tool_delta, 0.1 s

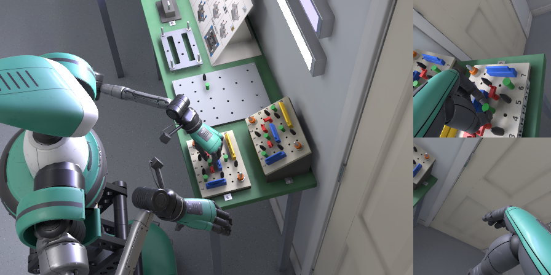R -70 1312 603, 0 100 0, 99 0 14, 96, tips 15 -12 123, 21 106 124, 4 106 125, -13 107 122, -28 104 102. L -61 1614 964, 6 100 -3, -83 6 55, 4, tips 15 -32 125, 16 -58 126, 7 -44 66, -10 -42 58, -21 -41 53. Base. Camera 1652, -4 84 55, 100 4 0

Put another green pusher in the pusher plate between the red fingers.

R500500500t500500500 L500500500500500501501t500502500i500499500m500500501r500501501l500500500 B500500500
